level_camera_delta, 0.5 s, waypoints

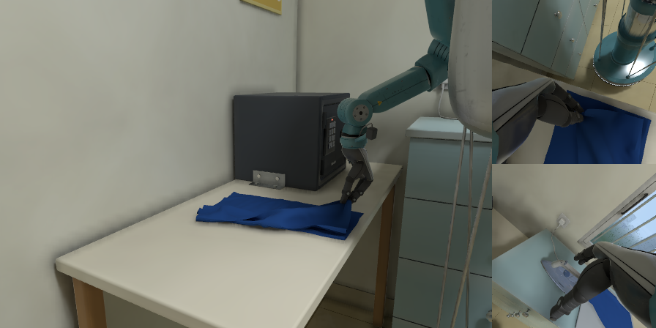R 677 -184 947, 0 100 0, 51 0 86, 96, tips 15 -12 123, 21 106 124, 4 106 125. L 252 292 847, -50 82 -28, -72 -57 -40, 0, tips 14 -41 125, 23 -50 126, 4 -49 126. Camera 1091, 0 23 97, 100 1 0

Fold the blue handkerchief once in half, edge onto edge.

L473420461501479500500t502487495i498509496m500505498
